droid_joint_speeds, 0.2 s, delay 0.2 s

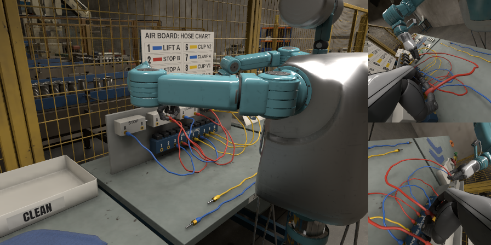R joints 104 34 -100 101 86 -53 -21, 513 -82 234, 34 -22 -92, 12 97 -19, 1, tips 18 36 105, 18 59 107, 6 45 63. L joints 96 38 -91 78 121 -67 -57, 523 146 233, 2 0 -100, 0 100 0, 1, tips 18 -36 106, 18 -59 107, 6 -44 63. Torso joints 381. Base. Camera -226 801 541, 68 -67 -30, -70 -71 0

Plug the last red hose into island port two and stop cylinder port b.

[0.01, 0.06, 0.00, 0.06, -0.01, 0.01, 0.00, 1.00, 0.000, 0.000, 0.000, 0.000, 0.000, 0.000, 0.000, 0.000, 0.000, 0.02, 0.00, -0.01, 0.06, -0.02, 0.02, 0.06, 1.00, 0.000, 0.000, 0.000, 0.000, 0.000, 0.000, 0.000, 0.000, 0.000, 0.000, 0.072, 0.108, 0.00]
